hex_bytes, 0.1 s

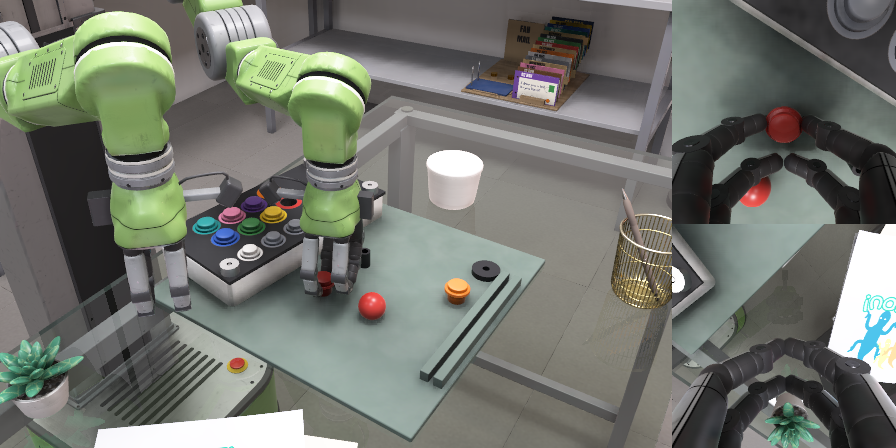R -193 438 529, -3 100 0, 24 1 -97, 0, tips 18 -4 147, 18 6 147, -18 6 146, -18 -5 146. L -13 519 658, 0 100 0, 27 0 96, 27, tips 18 21 146, 18 -22 146, -18 -8 142, -18 8 143. Base. Camera 551, -1 55 84, 100 2 0

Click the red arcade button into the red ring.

800800800800800800FFF8008008008008008008008008008008008007F98067DF800800800E72800800800800800800800800800800800800800800800
